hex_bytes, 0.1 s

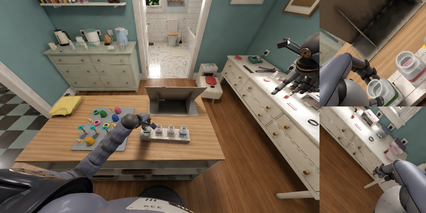R 556 301 370, 0 100 0, 97 0 23, 96, tips 15 -12 123, 21 106 124, 4 106 125, -13 107 122, -28 104 102. L -86 588 366, 1 100 0, -26 1 -97, 26, tips 15 -25 124, 25 -67 125, 6 -66 125, -10 -43 56, -22 -41 51. Base. Camera 706, 0 74 67, 100 0 0

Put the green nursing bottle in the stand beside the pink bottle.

800800800800800800000800800800800800800800800800800800800800800800800800800800800800B127FD83E8078057CE8078017DC809800800800800800800800800800
